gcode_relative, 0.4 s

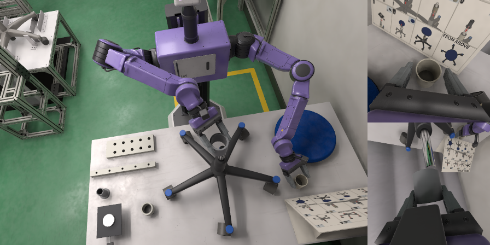R 580 21 462, 72 39 -58, -48 88 0, 63. L 679 411 56, 74 35 -58, 43 -90 0, 79. Base. Camera 862 -68 1211, -45 -3 -89, 13 99 -9

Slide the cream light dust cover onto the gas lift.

T1 G91 G1 X-0.2 Y4.2 Z-40.9 A0.0 B0.0 C0.0 S52.9
T2 G91 G1 X1.1 Y1.2 Z-0.5 A0.0 B0.0 C0.0 S39.1
